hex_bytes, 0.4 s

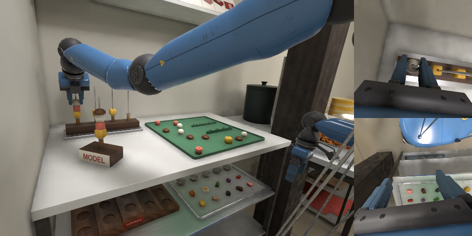R 497 372 637, -4 100 6, -78 0 -62, 94. L -400 144 718, -29 82 49, 86 0 51, 27. Camera 1129, 2 26 97, 100 -6 0

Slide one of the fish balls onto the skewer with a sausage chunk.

8008008008008008000007F6801800800800800985
